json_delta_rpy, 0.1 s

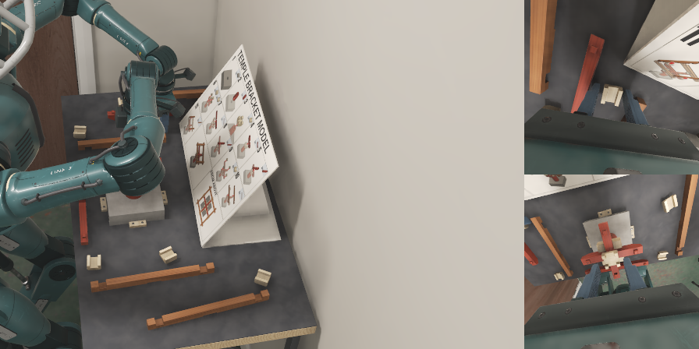R 355 -2 1026, -11 0 -99, 0 -100 0, 42. L 457 252 857, 0 0 -100, 15 -99 0, 42. Base. Camera 233 -1152 2200, 24 64 -73, 96 -24 11

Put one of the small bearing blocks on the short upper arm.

{"right": {"position": {"x": -0.5, "y": 0.3, "z": 2.2}}}
